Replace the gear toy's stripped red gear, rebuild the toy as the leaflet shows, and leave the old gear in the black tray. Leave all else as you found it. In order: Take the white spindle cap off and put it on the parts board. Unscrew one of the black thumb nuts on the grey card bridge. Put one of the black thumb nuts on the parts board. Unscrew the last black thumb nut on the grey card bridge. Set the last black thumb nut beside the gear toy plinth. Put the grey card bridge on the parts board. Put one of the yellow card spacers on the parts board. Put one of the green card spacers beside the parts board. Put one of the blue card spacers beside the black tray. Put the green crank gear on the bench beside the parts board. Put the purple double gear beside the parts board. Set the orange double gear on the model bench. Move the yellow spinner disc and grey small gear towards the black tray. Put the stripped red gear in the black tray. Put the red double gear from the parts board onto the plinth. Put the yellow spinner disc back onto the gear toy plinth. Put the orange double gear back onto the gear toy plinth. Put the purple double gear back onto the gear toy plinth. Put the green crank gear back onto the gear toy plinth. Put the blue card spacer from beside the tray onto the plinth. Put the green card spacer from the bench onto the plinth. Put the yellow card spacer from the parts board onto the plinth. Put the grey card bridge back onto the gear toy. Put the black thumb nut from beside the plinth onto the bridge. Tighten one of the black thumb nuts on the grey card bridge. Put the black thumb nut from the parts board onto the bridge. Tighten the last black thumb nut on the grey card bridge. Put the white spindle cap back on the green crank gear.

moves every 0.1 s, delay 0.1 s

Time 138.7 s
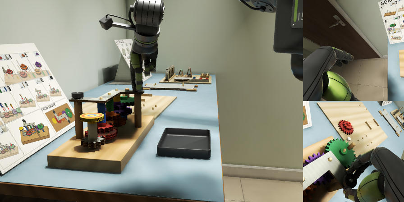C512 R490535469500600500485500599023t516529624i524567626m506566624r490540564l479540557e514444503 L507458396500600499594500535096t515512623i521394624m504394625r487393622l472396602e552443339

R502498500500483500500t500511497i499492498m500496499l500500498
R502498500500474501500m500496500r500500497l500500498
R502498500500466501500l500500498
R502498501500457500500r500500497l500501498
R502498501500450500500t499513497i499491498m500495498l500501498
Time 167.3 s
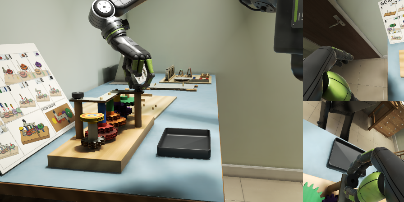C512 R491534470500600499597500475022t515529624i524565625m506566624r490543556l478542551e516451510 L507459396500600499594500535096t515512623i521394624m504394625r487393622l472396602e552443339

R500498498501446500500t501513496i499492498m500491497
R500498498501446500500e490490472
R501498498500448500500
R501498498500466500500
R501498499501488500500
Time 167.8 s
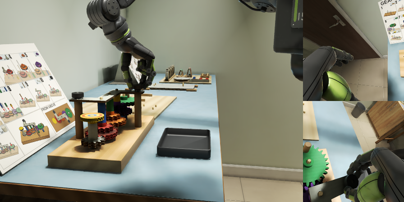C512 R490534470500600499579500561021t515529624i524564625m506566624r490543556l478542551e512447500 L507459396500600499594500535096t515512623i521394624m504394625r487393622l472396602e552443339

R501498499501498500500
hold
hold
hold
R501499499500502500500t500508498i499496499m500496499
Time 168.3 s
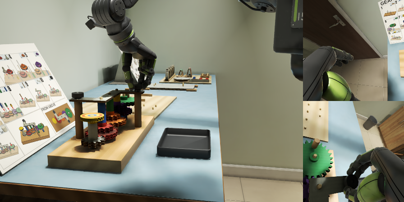C512 R490534470500600500572500570021t515528624i524564625m506565624r490543556l478542551e511446499 L507459396500600499594500535096t515512623i521394624m504394625r487393622l472396602e551443339

R501499500500503500500t500501500i500499500m500499500
R501499500500504500500t500498500i500502500m500502500
R502500500500507501500t500497500i500504500m500503500
R502500500500525501500i500503500
R502499500500544500500t500498500
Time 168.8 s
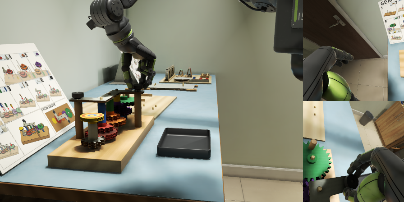C512 R490534470500600500584500554028t515525624i524568625m506569625r490543556l478542551e512448501 L507459396500600499594500535096t515512623i521394624m504394625r487393622l472396602e552443339

R502499500499552500500i500502500m500501500r500499502l500499501
R502499500499553500500t500498500r500498506l501498505
R502498501500554500500i499502500m501501500r500499504l500498504
R502498500500554500500m501501500r500497504l501499506
R503498499499553500500r500498504
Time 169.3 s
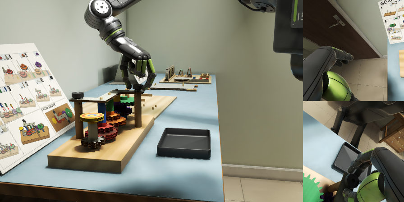C512 R490534470500600500590500456032t515523624i524570625m506570625r490541561l478540556e519452516 L507459396500600499594500535096t515512623i521394624m504394625r487393622l472396602e552443339

R502498500499553501500l501500503
R502499500500553501500e533505537
R502499500500553500500r500501501l500500501
R502499499500549500500r500501501
R502499499500543500500r500501501
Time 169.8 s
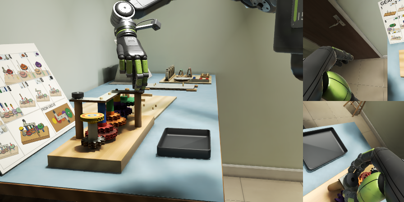C512 R490535470500600500521500402032t515523624i523570625m507570625r490540565l479539559e534455532 L508458396500600499594500535096t515512623i521394624m504394625r487393622l472396602e552443339

R502498499500539500500r500500501
R503498498499535500500r500500501
R502499497499533500500e527554515
R501499498500532500500
R501499501501536500500
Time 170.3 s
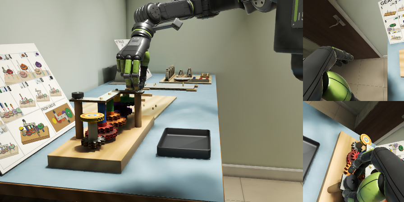C512 R490535469500600499448499414033t515523624i523570625m507571625r490540566l479539560e553478545 L507459396500600499594500535096t515512623i521394624m504394625r487393622l472396602e552443339

R501498501501539500500
R501497500501537501500
R500497499501531501500e492488499
R500498499500526500500e485471498
R500499501500525500500
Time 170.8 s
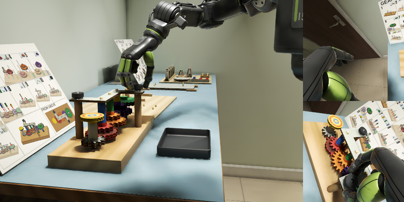C512 R490534469500600500408500461033t515523624i523570625m507571625r490540566l479539560e553478544 L508459396500600499594500535096t515512623i521394624m504394625r487393622l472396602e552443339

R501499501501525500500e470433486
R501498500500529500500
R503499497499535500500
R502498497499539500500
R501499498500545500500
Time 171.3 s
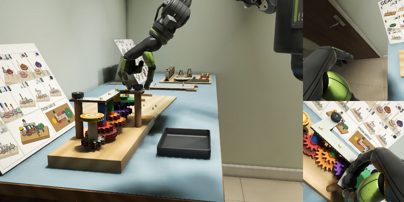C512 R490534470500600500402500520033t515523624i523570625m507571625r490540566l479539560e533450531 L507459396500600499594500535096t515512623i521394624m504394625r487393622l472396602e552443339

R500499499500551500500
R501499499500554500500
R501499500500555500500
R501499500500554500500
R501499500500550500500
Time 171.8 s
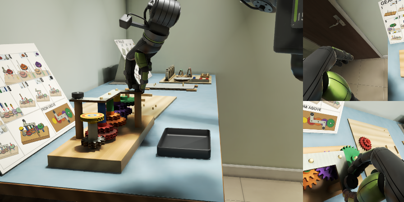C512 R490535470499600500454500589033t515523624i523570625m507571625r490540566l479539560e518445510 L507459396500600499594500535096t515512623i521394624m504394625r487393622l472396602e552443339

R501498500500532499500e492499483
hold
R501498500500502500500
hold
hold
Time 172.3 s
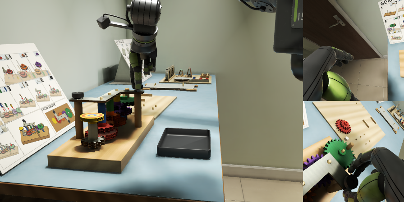C512 R490534470500600501491499600033t515523624i523570625m507571625r490540566l479539560e514445503 L508458396500600499594500535096t515512623i521394624m504394625r487393622l472396602e552443339

R501499499500498500500t500503500i500496500m500496500
R501499498500496500500
R501499499500495500500t500503500i500496500m500496500
R501499500500495500500t500503500i500496500m499500500
R502498500500493500500m500501500
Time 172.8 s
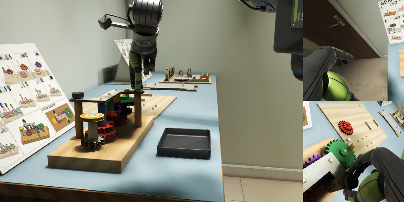C512 R490535470500600501485500599026t515526624i523566625m507567625r490540566l479539560e514444503 L507459396500600499594500535096t515512623i521394624m504394625r487393622l472396602e552443339

R502497500500488500500t500501500i500499500m500498500
R502497500500472501500t500507499i500497499m500495499r500500498l500500498
R502498500500455501500t500513497i499495498m500493498r500500497
R502498500500447500500t500512497m500495498r500500497l501500497
R502497500500445500500t500513496i499495498m500495498r500500497
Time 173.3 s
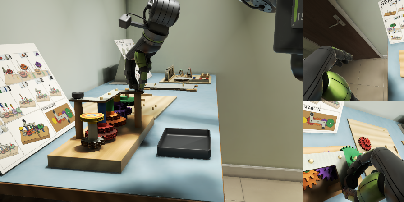C512 R490534470500600500429500571023t516527624i523565625m506565625r490540563l479540557e520443513 L507459396500600500594500535096t515512623i521394624m504394625r487393622l472396602e552443339

R502497500500446500500t500514496i499494499m500494498r500500497l501501498
R502497501500449500500t499514496i499493498r500500497l501500498
R501497501500456501500t498515496i499491498m500492498r500500497l500500498
R501498501500464501500l500500498
R501498500500468501500m499492497r500501497l500500498
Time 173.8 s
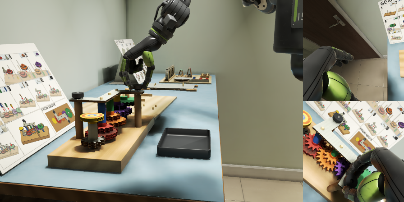C512 R490534469500600501400500490022t517528624i524565625m507565625r490540559l479540554e541453537 L507459396500600499594500535096t515512623i521394624m504394625r487393622l472396602e552443339

R501498499500468500500e520503512
R501498500499468500500t497515496l500501498
R501498501499469500500e498451484
R501498502500469500500r499501499
R500498502500472500500
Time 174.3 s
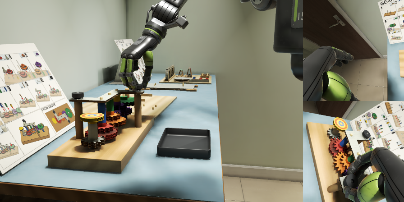C512 R490534469500600500424500435021t515529624i524565625m506566625r490541557l478541551e544438533 L507458396500600499594500535096t515512623i521394624m504394625r487393622l472396602e552443339

R498498501500475501500e467439426
R498498501500475501500m500491496r500502499l500501499e471464437
R499498501500474500500e479485458
R499498500500466500500e481500474
R499498500500454500500e481511486
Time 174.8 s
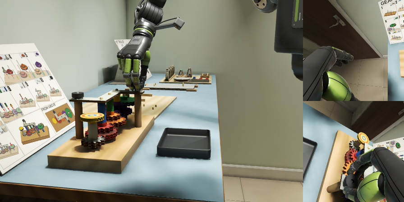C512 R490534469499600499461499408021t516528624i524564625m506565625r490543556l478542550e533421509 L508459396500600499594500535096t515512623i521394624m504394625r487393622l472396602e551443339

R499498499500447500500e480520497
R499498499501447499500e481527504
R499498500501462500500e487522504
R499498500t498516495m501493498
R499498500500497500500 L503498499
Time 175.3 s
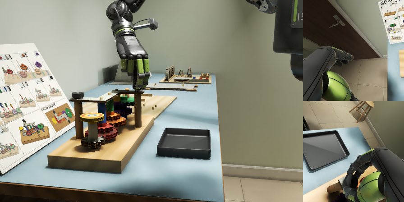C512 R491534469500600499541500409021t516528624i524564625m506565625r490543556l478542550e524430508 L507459396500600499594500535096t515512623i521394624m504394625r487393622l472396602e552443339

hold
R499498499
Rt499513496i499493498
R499499499500502501500t499506498i499497499m500496499
R500500500501503501500t500499500i500501500m500501500e501503506
